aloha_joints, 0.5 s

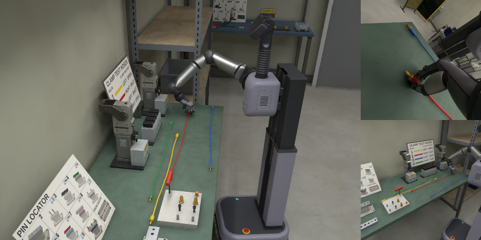R joints 115 41 29 84 138 84 25, 409 -262 862, -1 0 -100, -98 19 1, 9, tips 12 25 105, 19 48 106, 5 47 105, -9 34 52. Torso joints 770. Base. Camera 563 1704 1893, -5 -88 -48, -100 5 1
[2.000, 0.724, 0.507, 1.472, 2.415, 1.471, 0.442, 0.11, 0.012, 0.025, 0.105, 0.019, 0.048, 0.106, 0.005, 0.047, 0.105, -0.009, 0.034, 0.052, 0.770, 0.000, 0.000, 0.000]

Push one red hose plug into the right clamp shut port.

[2.063, 0.733, 0.505, 1.505, 2.411, 1.518, 0.445, 0.00, 0.015, 0.048, 0.096, 0.017, 0.035, 0.101, 0.004, 0.038, 0.100, -0.009, 0.035, 0.048, 0.769, 0.000, 0.000, 0.000]
